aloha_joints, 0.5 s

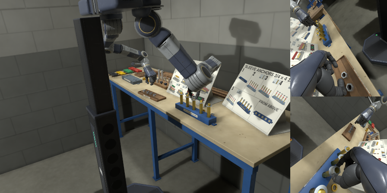R joints 37 41 -75 72 75 -75 -77, 441 -71 124, 0 -1 -100, -19 98 -1, 9, tips 15 29 124, 16 63 125, 6 44 68, -10 40 60, -21 40 55. L joints 77 61 -105 63 107 -74 -110, 384 370 102, 0 0 -100, 0 100 0, 19, tips 17 -23 107, 17 -71 108, 6 -43 74, -10 -40 66, -21 -39 59. Torso joints 809. Base. Camera -357 -979 595, 43 83 -35, 87 -48 -8
[1.348, 1.067, -1.829, 1.097, 1.874, -1.284, -1.916, 0.20, 0.017, -0.023, 0.107, 0.017, -0.071, 0.108, 0.006, -0.043, 0.074, -0.010, -0.040, 0.066, -0.021, -0.039, 0.059, 0.647, 0.714, -1.316, 1.260, 1.310, -1.311, -1.343, 0.09, 0.015, 0.029, 0.124, 0.016, 0.063, 0.125, 0.006, 0.044, 0.068, -0.010, 0.040, 0.060, -0.021, 0.040, 0.055, 0.809, 0.000, 0.000, 0.000]

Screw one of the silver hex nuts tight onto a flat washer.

[1.347, 1.069, -1.828, 1.096, 1.874, -1.285, -1.915, 0.20, 0.017, -0.023, 0.107, 0.016, -0.071, 0.107, 0.006, -0.043, 0.073, -0.010, -0.040, 0.065, -0.021, -0.039, 0.059, 1.022, 0.335, -1.448, 1.625, 0.614, -1.081, -0.492, 0.00, 0.016, 0.040, 0.122, 0.017, 0.052, 0.122, 0.006, 0.045, 0.063, -0.010, 0.042, 0.056, -0.021, 0.041, 0.052, 0.808, 0.000, 0.000, 0.000]
